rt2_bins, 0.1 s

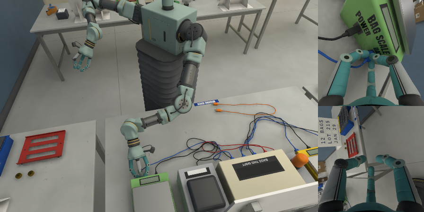R 502 -335 223, 74 0 -67, -67 0 -74, 27, tips 0 -21 146, 19 11 147, -18 11 147. L 665 410 52, 40 69 -61, 31 52 79, 6, tips 0 3 143, 13 -6 145, -13 -6 145. Base. Camera 829 725 934, -46 -48 -75, -69 72 -4

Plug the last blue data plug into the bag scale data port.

0 128 128 128 128 128 128 207 128 128 128 128 128 128 128 128 128 128 128 128 128 128 128 244 128 128 128 129 128 129 127 128 129 128 128 128
